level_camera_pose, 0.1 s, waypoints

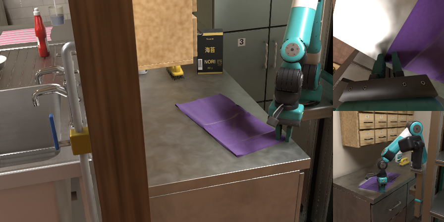R 331 674 1118, 0 100 0, -90 0 43, 19. Camera 690, -2 46 89, 100 5 0
R583669529500600500410500543019

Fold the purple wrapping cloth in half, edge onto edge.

R583669529500600500410500543012
